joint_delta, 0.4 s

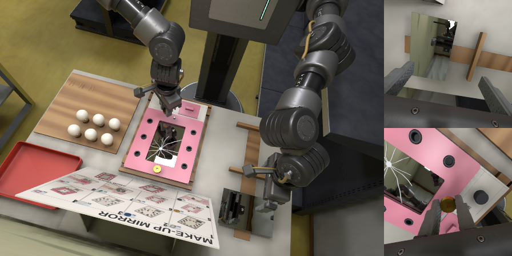R joints 115 22 -125 116 -58 10 -135, 472 -183 77, 0 0 -100, -71 -70 0, 25. L joints 105 -9 -146 29 -70 58 -143, 698 147 146, 0 -1 -100, -100 9 0, 110. Torso joints 655. Base. Camera 899 -81 767, -48 0 -88, -18 98 10

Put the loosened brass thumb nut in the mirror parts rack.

R503538491512494494650475 L498500501499500498500500 T501
